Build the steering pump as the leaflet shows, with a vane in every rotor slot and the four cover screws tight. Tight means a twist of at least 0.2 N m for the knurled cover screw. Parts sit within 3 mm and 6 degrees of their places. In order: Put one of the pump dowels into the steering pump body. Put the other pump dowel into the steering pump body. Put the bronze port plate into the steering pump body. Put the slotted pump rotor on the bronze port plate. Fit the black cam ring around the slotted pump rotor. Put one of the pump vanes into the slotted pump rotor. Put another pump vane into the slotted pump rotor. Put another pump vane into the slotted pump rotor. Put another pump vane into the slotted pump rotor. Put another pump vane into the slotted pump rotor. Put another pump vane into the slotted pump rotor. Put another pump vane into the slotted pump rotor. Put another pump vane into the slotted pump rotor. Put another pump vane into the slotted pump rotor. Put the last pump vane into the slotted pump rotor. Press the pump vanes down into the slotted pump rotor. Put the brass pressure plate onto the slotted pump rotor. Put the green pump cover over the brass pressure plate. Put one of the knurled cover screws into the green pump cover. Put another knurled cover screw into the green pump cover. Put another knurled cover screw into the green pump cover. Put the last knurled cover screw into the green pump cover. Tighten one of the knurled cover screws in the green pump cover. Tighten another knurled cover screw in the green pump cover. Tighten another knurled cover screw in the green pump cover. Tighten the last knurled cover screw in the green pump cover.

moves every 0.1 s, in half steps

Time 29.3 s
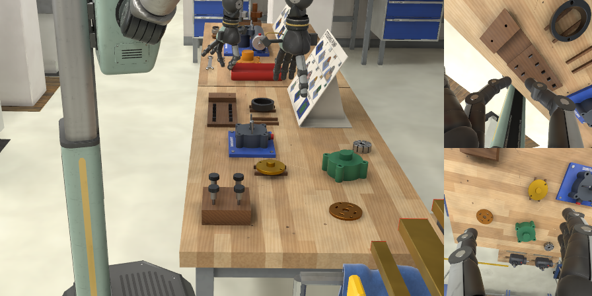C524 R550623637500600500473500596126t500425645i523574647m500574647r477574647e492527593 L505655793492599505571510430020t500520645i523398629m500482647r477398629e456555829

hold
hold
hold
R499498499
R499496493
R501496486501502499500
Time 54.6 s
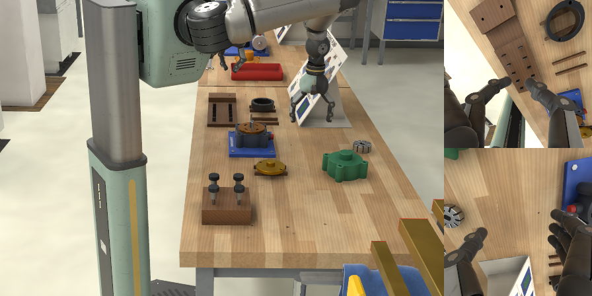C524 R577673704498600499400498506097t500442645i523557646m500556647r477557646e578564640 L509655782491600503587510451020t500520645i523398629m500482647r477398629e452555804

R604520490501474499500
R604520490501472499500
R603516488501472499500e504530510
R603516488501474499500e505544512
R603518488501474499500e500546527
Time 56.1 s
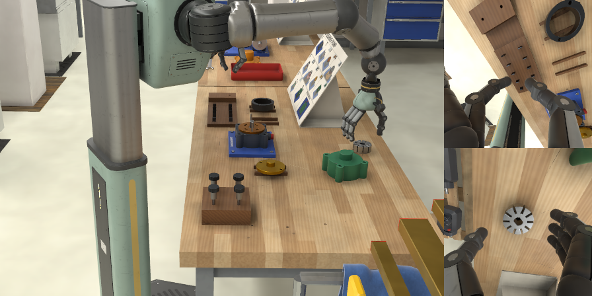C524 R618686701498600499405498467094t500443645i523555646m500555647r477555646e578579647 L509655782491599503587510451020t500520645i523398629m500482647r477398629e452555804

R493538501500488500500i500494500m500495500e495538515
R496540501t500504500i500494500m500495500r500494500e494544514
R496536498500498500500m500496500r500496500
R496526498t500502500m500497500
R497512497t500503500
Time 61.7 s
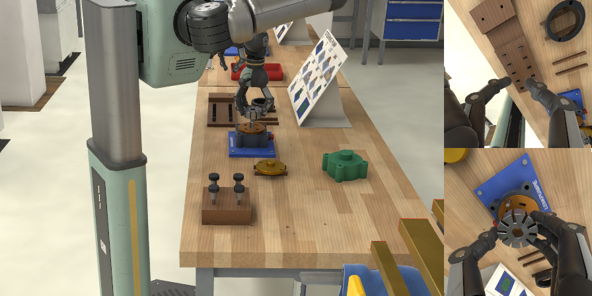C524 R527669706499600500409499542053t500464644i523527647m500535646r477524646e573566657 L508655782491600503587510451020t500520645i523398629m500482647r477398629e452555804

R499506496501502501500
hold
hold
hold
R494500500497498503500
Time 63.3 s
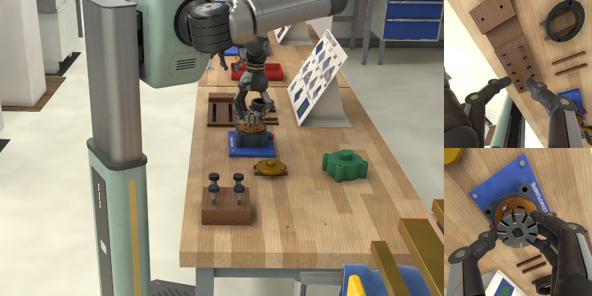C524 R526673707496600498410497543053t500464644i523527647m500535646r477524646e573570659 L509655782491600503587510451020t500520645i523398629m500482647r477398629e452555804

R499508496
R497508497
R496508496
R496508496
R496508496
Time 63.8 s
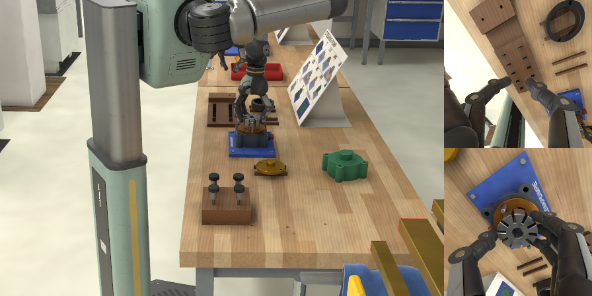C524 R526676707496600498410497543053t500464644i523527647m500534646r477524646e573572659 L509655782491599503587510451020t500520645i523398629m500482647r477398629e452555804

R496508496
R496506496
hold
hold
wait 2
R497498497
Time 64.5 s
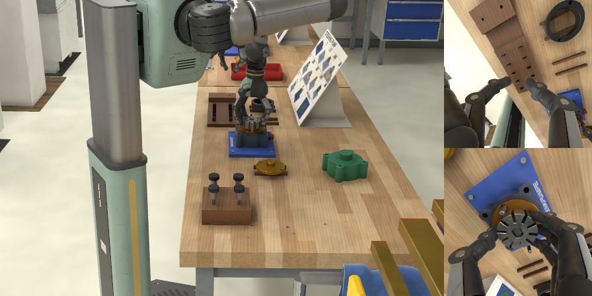C524 R526678707496600498410497543053t500464644i523527647m500534646r477524646e573573659 L509655782491600503587510451020t500520645i523398629m500482647r477398629e452555804

R497498500
R497500500
hold
R497500497
hold
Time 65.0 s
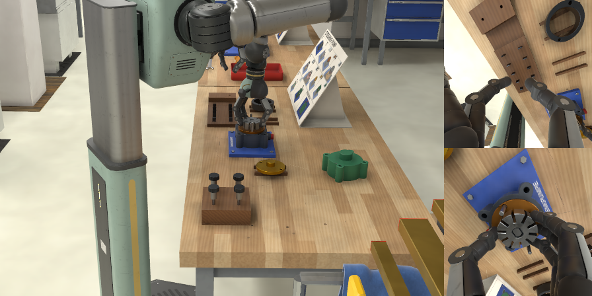C524 R526678707496600498410497543053t500464644i523527647m500534646r477524646e573574660 L509655782491600503587510451020t500520645i523398629m500482647r477398629e452555804

hold
R499496499
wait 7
Rt500534489i500480493m500481496r500483495
R499498499t500517497i500490498m500491499r500492498
Rt500499500i500500501m500500501r500500501
Ri500501500m500501500r500501500
hold
Rt500500499i500501499m500501499r500501499
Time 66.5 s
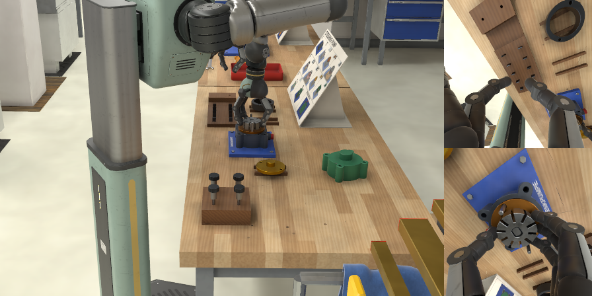C524 R526678707496600498410497543058t500460644i523529647m500536646r477526647e573574660 L509655782491600503587510451020t500520645i523398629m500482647r477398629e452555804

Rt500499500i500501500m500502500r500502500
Rt500496500i500506500m500505500r500506500
Rt500492500i500513499m500508500r500515500
Rt500489500i500516499m500510500r500518500
Rt500493500i500511499m500507500
Rt500497500m500503500r500507500
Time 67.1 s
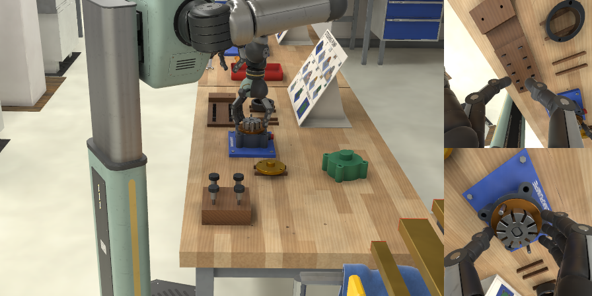C524 R526678707496600498410497543076t500452645i523544647m500546647r477543647e573574660 L508655782491600503587510451020t500520645i523398629m500482647r477398629e452555804

Rt500501500m500499500
R499486496t500502500
R496466496
R497450497
R496442498
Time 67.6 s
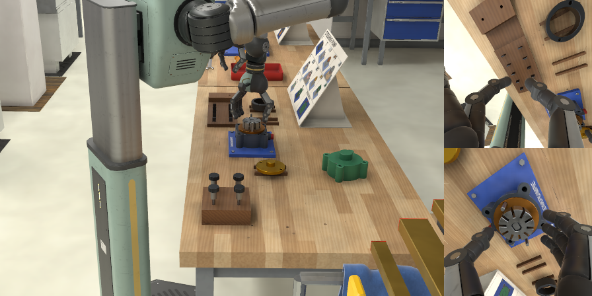C524 R526672707496600498410497543075t500453645i523545646m500545647r477545647e573570658 L509655782491600503587510451020t500520645i523398629m500482647r477398629e452555804

R497454500
R499480499
hold
hold
R499500496
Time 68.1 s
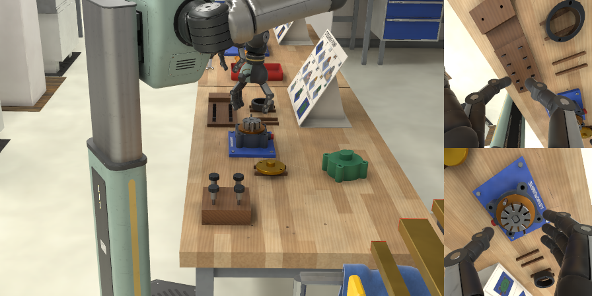C524 R526666708496600498410497543075t500453645i523545646m500545647r477545647e572566658 L509655782491600503587510451020t500520645i523398629m500482647r477398629e452555804

hold
hold
R499500496
R499500496
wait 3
R500490497e499488501 L499488496e504492499
R500476497e499474501 L499474496e504478499
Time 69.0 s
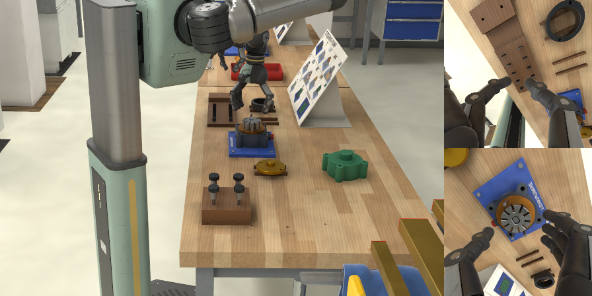C524 R526666707496600498410497543075t500453645i523545646m500545647r477545647e572565657 L509655782490599503587510451020t500520645i523398629m500482647r477398629e452554804

R497462497e499462501 L500462497e504464499
R497450497e500456500 L499452499e501458499
R500448497e499456499 L497448497e501456499
R500452497e500458500 L499450496e504458499
R500454497e500458500 L500454497e504458499
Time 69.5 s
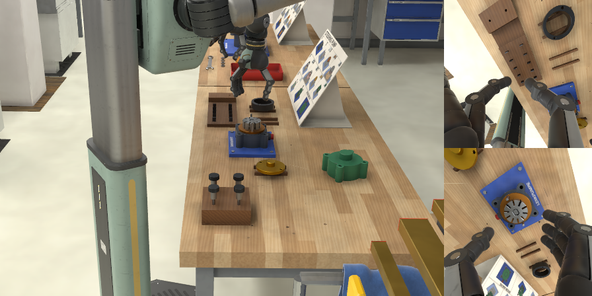C524 R525653707496600498410497543075t500453645i523545646m500545647r477545647e572553657 L508642782491600503587510451020t500520645i523398629m500482647r477398629e452543804

R500458497e500460500 L500458497e504458499
R500462497e500464503 L499460496e504462499
R497460497e500462503 L499460496e506462500
R497456497e499458501 L500456497e504458499
R499460496e500462500 L500458497e504460499
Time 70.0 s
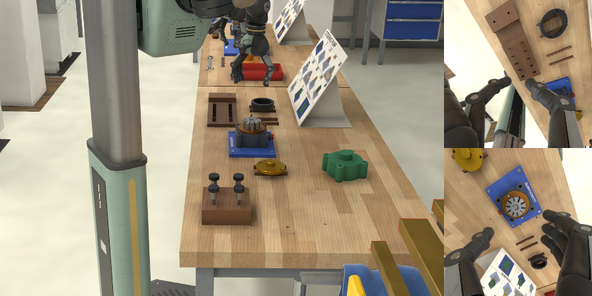C524 R525642707496600498410497543075t500453645i523545646m500545647r477545647e572542657 L509631782491600503587510451020t500520645i523398629m500482647r477398629e452531804

R500466497e501466501 L497464497e506464500
R500474497e501474504 L497474497e508470500
hold
L500496497
hold
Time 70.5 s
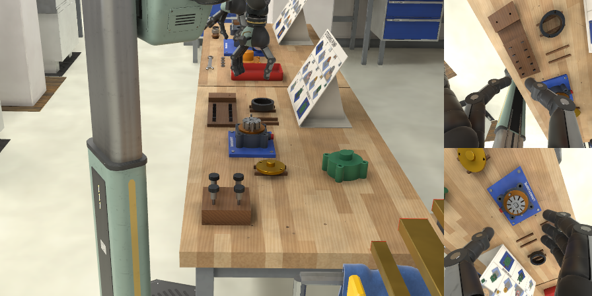C524 R526637707496600498410497543075t500453645i523545646m500545647r477545647e572536658 L508626782490599503587510451020t500520645i523398629m500482647r477398629e452525804

hold
hold
Lm500499500
Lt500508503i500504503m500492502r500504503
Lt500525505i500512509m500475504r500512509
Lt500541503i500522514m500456502r500522514
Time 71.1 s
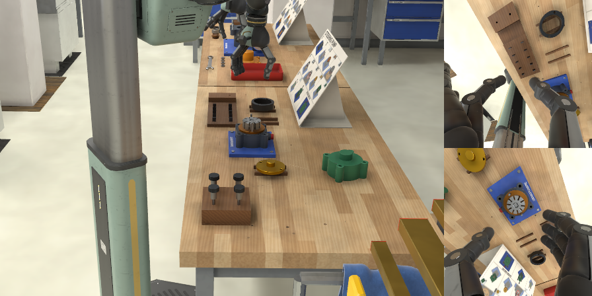C524 R526637707496600498410497543075t500453645i523545646m500545647r477545647e572536658 L509626782491600503587510451049t500533649i523405635m500467650r477405635e452525804

Lt500547498i500523514m500454498r500523514
Li500517509r500517509
Lm500484496
Lt500510497
Lt500505498
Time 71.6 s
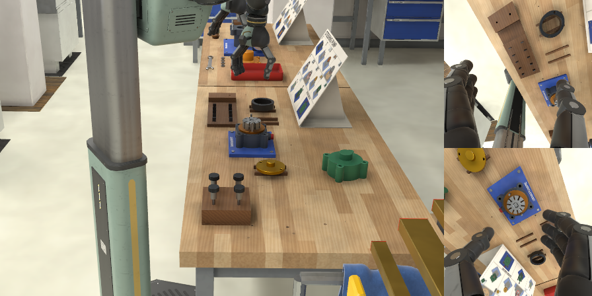C524 R525637707496600498410497543075t500453645i523545646m500545647r477545647e572536658 L509626782491600503587510451126t500574646i523425646m500427647r477425646e452525804

R502496496 L501502499t500501498i500503500m500501499r500503500
R518488490 L513520502t500496499i500506500m500505500r500506500
R538480479 L528540507500500497500t500493499i500508500m500508500r500508500
R565484468 L545558508499500496500t500491500i500505500m500504500r500505500
R586492461 L555568510499500496500t500497500i500505500m500504500r500505500
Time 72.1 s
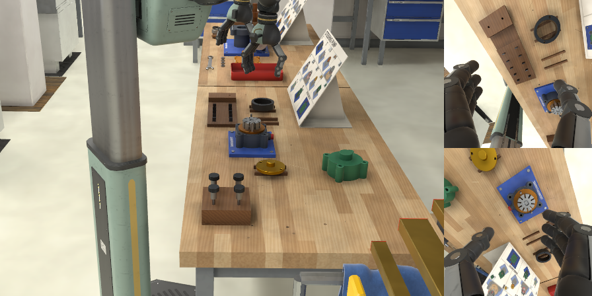C524 R536634702496600498410497543075t500453645i523545646m500545647r477545647e575534649 L516636785492600502587508451115t500566645i523434647m500434647r477434647e458529804

R593498457 L556574511t500499500i500504500m500504500r500504500
R593500457e514494426 L556576514500500494500t500499500
R589498458 L553576517e541560495
R590496459 L548578521500500494500t500499500m500499500
R589498458 L546582518500500494500t500496500i500503500m500502500r500503500
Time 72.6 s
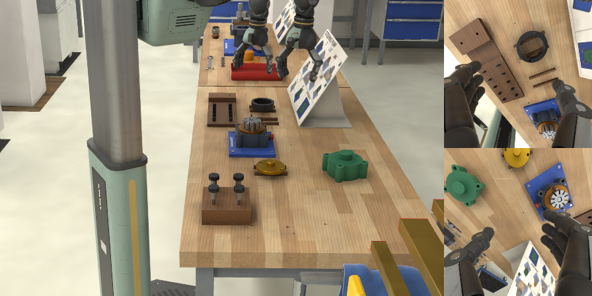C524 R562634691496600498410497543075t500453645i523545646m500545647r477545647e579533627 L531658790495600501587505451110t500565646i523438647m500437647r477438647e472544801

R587498459 L545582514500500494500t500499500i500501500m500500499r500501500
R591498458 L539582508500500494500t500499500i500501500m500501500r500501500
R597498458e499500463 L531580504t500501499i500499500m500499500r500499500
R591498458e497496473 L518562502
R586496461 L507542499500500497500
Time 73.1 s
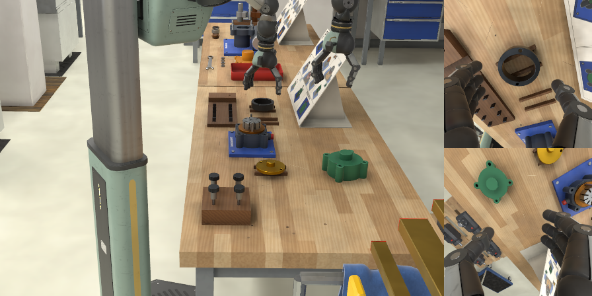C524 R588634680495600498410497543075t500453645i523545646m500545647r477545647e579534614 L540679791497600501587503451108t500564645i523439647m500438647r477439647e483559796

R584498462 L499520499
R578502464
R559510473 L497498500
R536516484
R516510491
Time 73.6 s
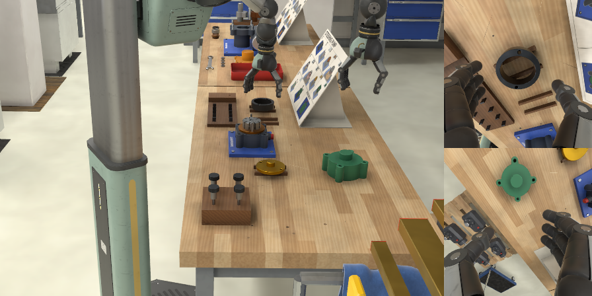C524 R605636672495600498410497543075t500453645i523545646m500545647r477545647e579536611 L540680791498600501587502451109t500564645i523438647m500438647r477438647e483561795

hold
hold
R496498501
L497502500
L497522500
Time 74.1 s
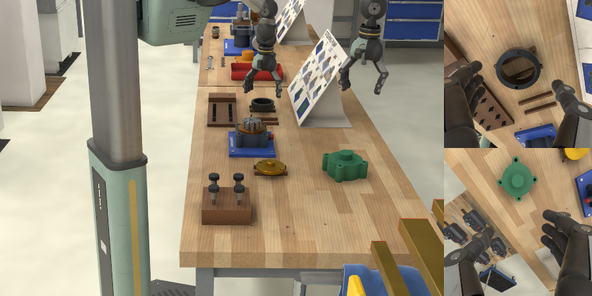C524 R605636672496600498410497543075t500453645i523545646m500545647r477545647e579536611 L540681791498600501587502451109t500564645i523438647m500438647r477438647e483561795

L497544500
L497546500e505548488
L497538500
L496520498
hold
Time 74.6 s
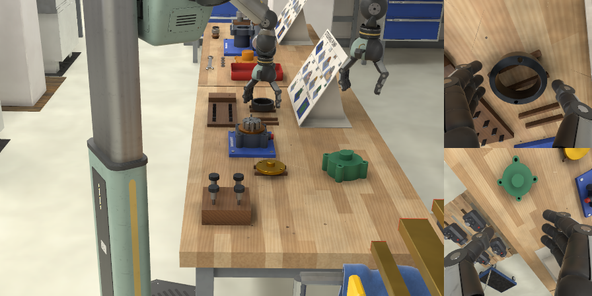C524 R605636673496600498410497543075t500453645i523545646m500545647r477545647e579536611 L540691791498600501587502451109t500564645i523438647m500438647r477438647e484570793

L499498499
hold
Lt500497500i500501500m500501500r500501500
L497498500t500494500i500504500m500504500r500504500
hold
Li500505500m500504500r500505500
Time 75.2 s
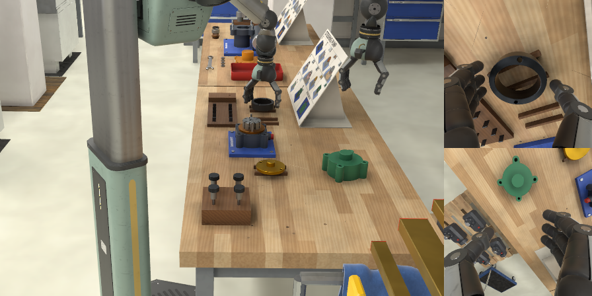C524 R605636672496600498410497543075t500453645i523545646m500545647r477545647e579536611 L540691792498600501587502451101t500559645i523442647m500441647r477442647e484570793

Lt500498500i500505500m500504500r500505500
Lt500498500i500505500m500504500r500505500
Lt500498500i500505500m500504500r500505500
Lt500497500i500505500m500504500r500505500
Lt500497500i500505500m500505500r500505500
Lt500496500i500505500m500505500r500505500
Lt500496500i500505500m500505500r500505500
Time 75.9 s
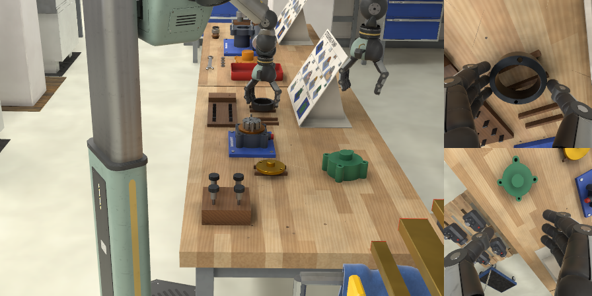C524 R605636672496600498410497543075t500453645i523545646m500545647r477545647e579536611 L540691792498600501587502451090t500556645i523451647m500448647r477451647e484569793

Lt500496500i500505500m500500499r500505500
Lt500496500i500505500m500499500r500505500
Lt500498500i500505500r500505500
Lt500494501i500503500m500504501r500503500
Lt500479499i500510499m500512500r500510499
Lt500465495i500517498m500519499r500517498
Lt500462493i500520498m500521499r500520498
Lt500461492i500522497m500523498r500522497
Lt500461492
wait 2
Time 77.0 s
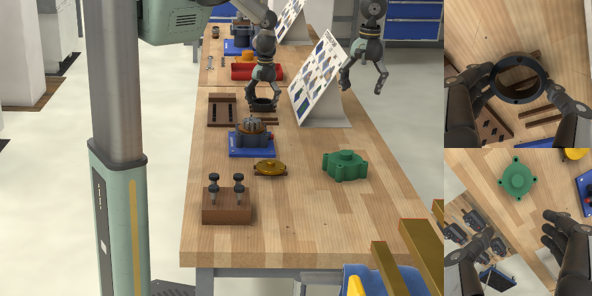C524 R605636672496600498410497543075t500453645i523545646m500545647r477545647e579536611 L540691791498600501587502451082t500550645i523456646m500451647r477457646e484570793

L497476497
L496456490500498500500
L495448464500492500500
L487450431500488500500
L485454406500484500500
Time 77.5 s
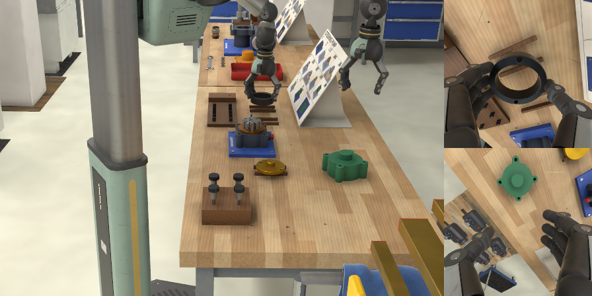C524 R605636673496600498410497543075t500453645i523545646m500545647r477545647e579536611 L539682784498600501590502456082t500550645i523456646m500451647r477457646e482564796

L481464396500482500500
L483468391500482500500
L483466391500480500500
L480464391500480500500
L479466395499482501500
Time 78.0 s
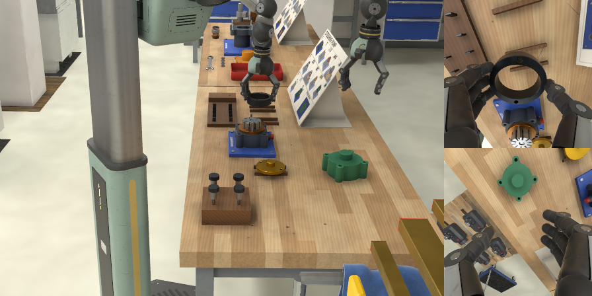C524 R605636672496600498410497543075t500453645i523545646m500545647r477545647e579536611 L534673754499600501596502473082t500550645i523456646m500451647r477457646e486563793

L479466395499482501500e538496471
L479468395500480500500e544500463
L481470396500480500500e545502460
L484472396500482500500e551502449
L483472394499482501500e558482439
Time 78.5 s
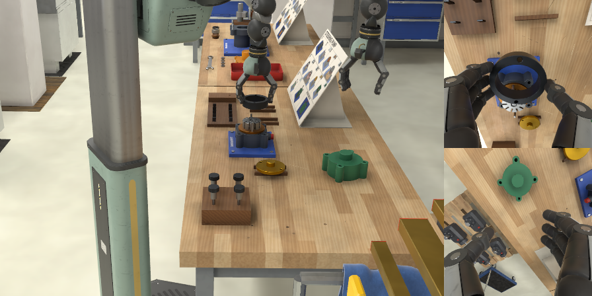C524 R605636672496600498410497543075t500453645i523545646m500545647r477545647e579536611 L529665726498600501600502490082t500550645i523456646m500451647r477457646e497563783

L480474400499482501500e556480436
L482486417500484500500e545484443
L488500438500488500500e537486448
L493516468e520500468
L496526490e505516490
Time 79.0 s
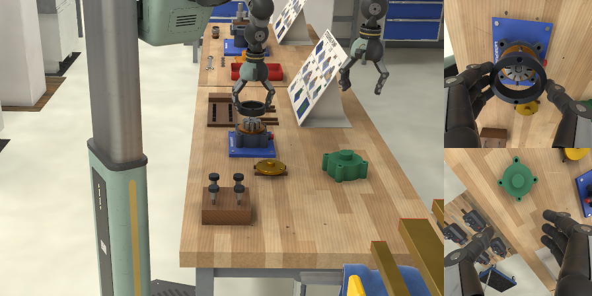C524 R605636672496600498410497543075t500453645i523545646m500545647r477545647e579536611 L526665706498600501600502503082t500550645i523456646m500451647r477457646e509560768

L496518501e499514501
L497502503499500499500e499504501
Le500498500
hold
hold
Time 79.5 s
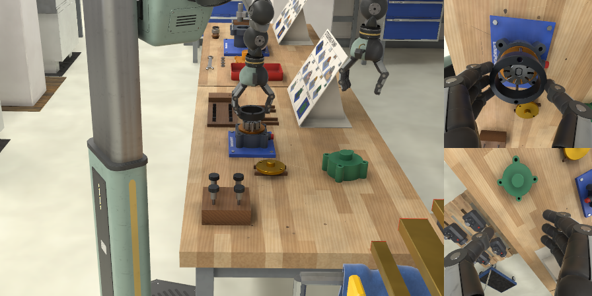C524 R605636672496600498410497543075t500453645i523545646m500545647r477545647e579536611 L526667706498600500600502503082t500550645i523456646m500451647r477457646e509562768

hold
L499498501500502500500
L500502503500504500500
L497506503500506500500
L497508503
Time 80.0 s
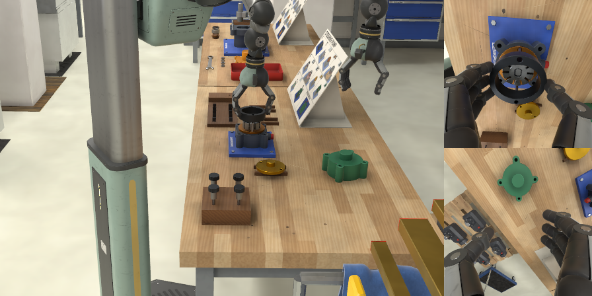C524 R605636672496600498410497543075t500453645i523545646m500545647r477545647e579536611 L526669706498600500600502500082t500550645i523456646m500451647r477457646e509562768

L499508501
L497506500
L496506501
L497506503
L499506501
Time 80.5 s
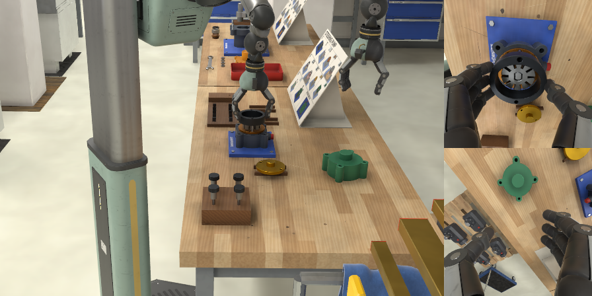C524 R605636672496600498410497543075t500453645i523545646m500545647r477545647e579536611 L526672706498600500600502499082t500550645i523456646m500451647r477457646e509564767

L497506500
L499506499
L499508499
L497508500
L496506501
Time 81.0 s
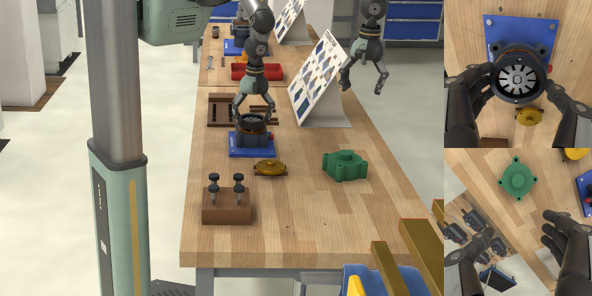C524 R605636672496600498410497543075t500453645i523545646m500545647r477545647e579536611 L527675706498600500600502499082t500550645i523456646m500451647r477457646e509567767

L496506501
L496506501
L497504500
L497500500
Lt500462492i500523497m500523498r500522497
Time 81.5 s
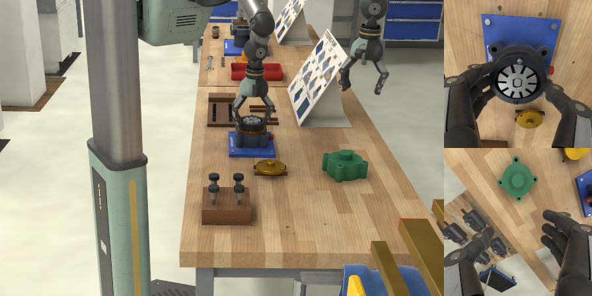C524 R605636672496600498410497543075t500453645i523545646m500545647r477545647e579536611 L526677706498600500600502499077t500547645i523458646m500453647r477459646e509568766

Lt500463492i500523497m500523498r500522497
hold
L499500501t500480498i500512499m500512500r500511499
Lt500499500i500501500m500501500r500501500
Lt500500501i500500499m500500499r500500499
Lt500499500i500499500m500499500r500499500
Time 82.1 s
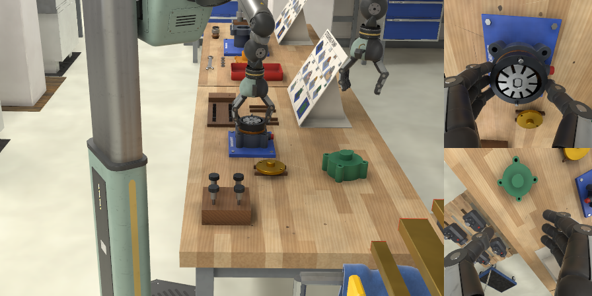C524 R605636672496600498410497543075t500453645i523545646m500545647r477545647e579536611 L526677706498600500600502499083t500550645i523455646m500450646r477456646e509568766

Lt500499500
Lt500499500
L496500501t500503500i500497500m500497500r500496500
Lt500507500i500491500m500493500r500489500
Lt500510500i500487500m500489500r500486500
Li500489500r500489500
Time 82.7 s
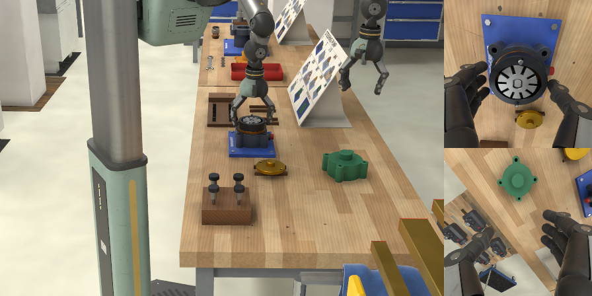C524 R605636672496600498410497543075t500453645i523545646m500545647r477545647e579536611 L526677706498600500600502499100t500558645i523444647m500441647r477444647e509568766

Lt500505500i500494500m500496500
Lt500502500i500498500m500501500r500498500
Lm500502500
Lm500502500
L497484500
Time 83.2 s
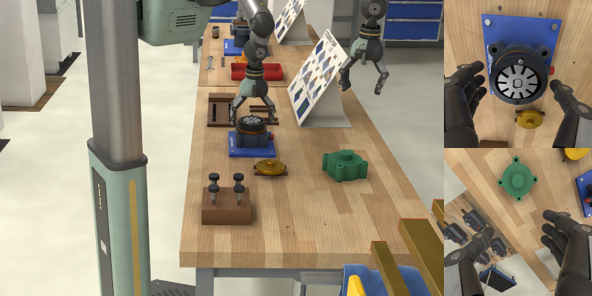C524 R605636672496600498410497543075t500453645i523545646m500545647r477545647e579536611 L526677706498600500600502499103t500561645i523441647m500440647r477441647e509568766

L497458500m500501500
L497442500
L499438501
L498452504
hold
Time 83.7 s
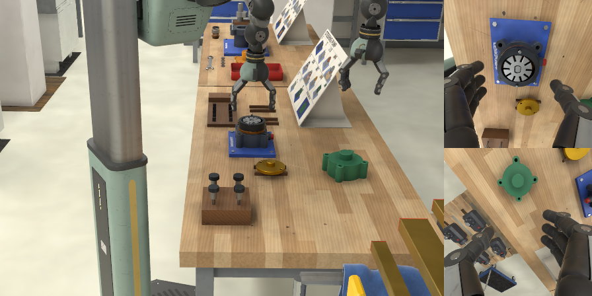C524 R605636672496600498410497543075t500453645i523545646m500545647r477545647e579536611 L527664706498600500600502499103t500561645i523441647m500441646r477441647e508560769

hold
L497500500
L497498500
Li500497500m500499500r500498500
Lt500504501i500487498m500496501r500487498
Lt500510501i500471492m500491501r500471492
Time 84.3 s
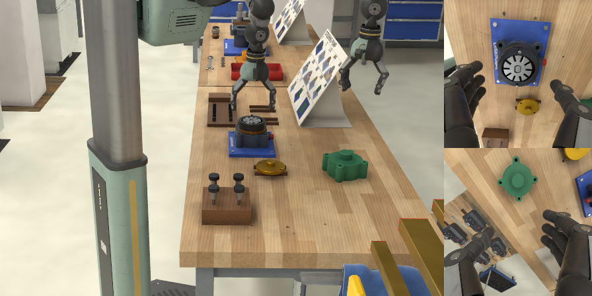C524 R605636672496600498410497543075t500453645i523545646m500545647r477545647e579536611 L527664706498600500600502499105t500562645i523437646m500439647r477437646e508560769

Lt500510501i500469489m500488500r500469489
Lt500510500i500471485m500490500r500471485
Lm500495499
Lt500504499i500490493r500490493
hold
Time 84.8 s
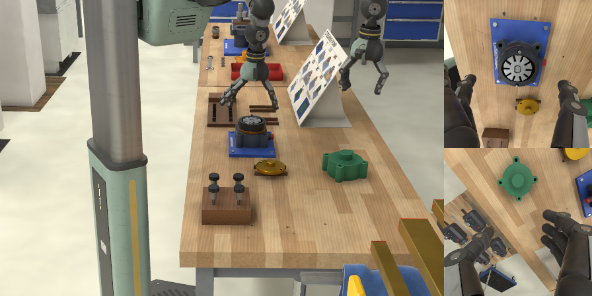C524 R605636672496600498410497543075t500453645i523545646m500545647r477545647e579536611 L527664706498600500600502499126t500575645i523399630m500427647r477399630e508560769

hold
L493494519500488500500t500497500m500504500
L488492543499476501500t500493500m500507500e475488538
L482504570500464503500t500490500m500510500e459496559
L477520591498452504500t500490500m500510500e442512571
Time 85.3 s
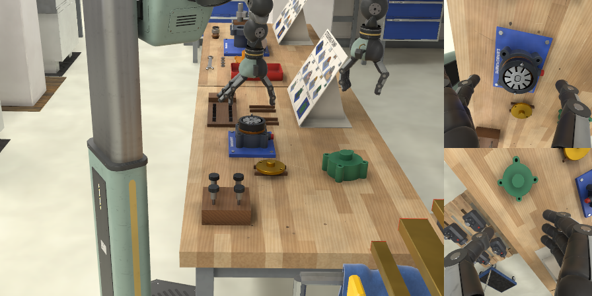C524 R605636672496600498410497543075t500453645i523545646m500545647r477545647e579536611 L525663715497600500599503516117t500569645i523397629m500434647r477397629e503559776

R496498501 L474528599498448504500t500491500m500510500
L475528598498446504500t500492500m500510500
L476526596498446504500t500493499m500511500
L477526594497448503500t500494499m500511500
L479528594497448503500t500493499m500511500
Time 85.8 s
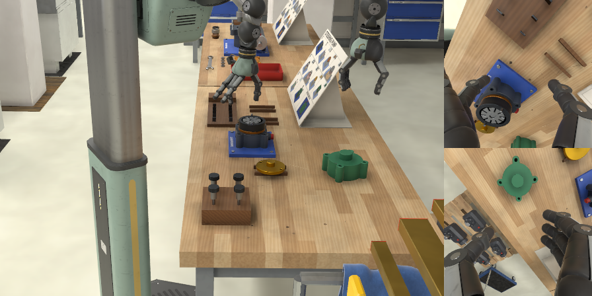C524 R605636672496600498410497543075t500453645i523545646m500545647r477545647e579536611 L519671742494600495578508562089t500557645i523397629m500450647r477397629e483563795

L481532598497446503500t500493500m500512500
L479530597497446503500t500492500m500512500e432508535
L476526599497446503500t500491500m500512500
L476524599497448500500t500491500m500512500
L475524595497448500500t500491500m500512500
